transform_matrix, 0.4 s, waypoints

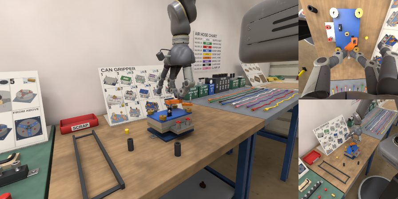R 430 150 145, 5 3 -100, 95 30 6, 3, tips 0 -15 175, 30 95 176, 0 12 178, -30 94 176. Base. Camera -57 367 241, 96 -19 -22, -21 -98 -6
matrix: -0.298 0.953 0.051 0.430 0.954 0.298 0.026 0.150 0.010 0.057 -0.998 0.145; gripper: 0.003; thumb: 0.000 -0.015 0.175; index: 0.030 0.095 0.176; middle: 0.000 0.012 0.178; ring: -0.030 0.094 0.176
base: 0.000 0.000 0.000

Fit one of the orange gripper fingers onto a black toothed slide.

matrix: -0.291 0.955 0.062 0.430 0.956 0.288 0.053 0.147 0.033 0.074 -0.997 0.139; gripper: 0.000; thumb: 0.000 0.002 0.167; index: 0.030 0.094 0.176; middle: 0.000 -0.016 0.163
